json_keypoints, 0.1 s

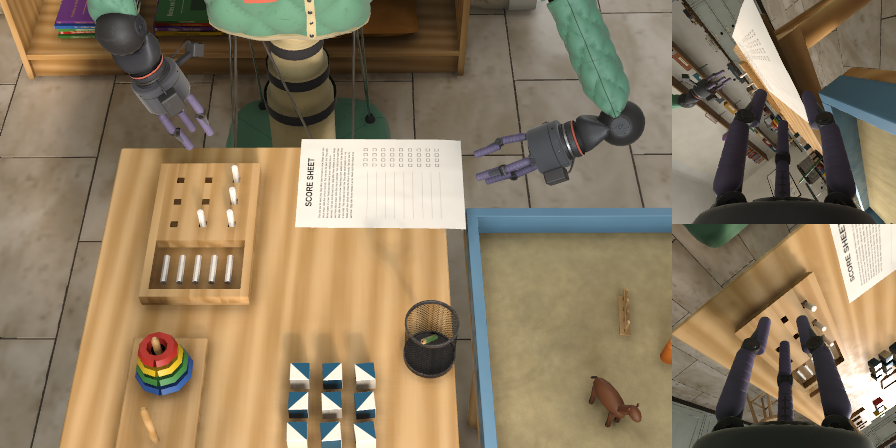R 525 -135 117, 0 34 -94, 0 94 34, 36. L 541 372 37, 1 -89 -46, 0 46 -89, 48. Camera 1702 172 1357, -62 -4 -79, -2 100 -3
{"right": {"points": [524.3, -175.7, 230.3, 524.8, -161.0, 108.0, 524.7, -108.8, 126.9]}, "left": {"points": [540.1, 478.3, 92.0, 541.1, 387.5, 6.5, 541.1, 356.2, 66.5]}}

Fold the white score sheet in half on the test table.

{"right": {"points": [524.5, -176.0, 230.1, 524.9, -161.1, 107.8, 524.8, -108.9, 126.8]}, "left": {"points": [539.5, 482.5, 71.8, 540.5, 384.5, -5.3, 540.5, 358.6, 57.3]}}
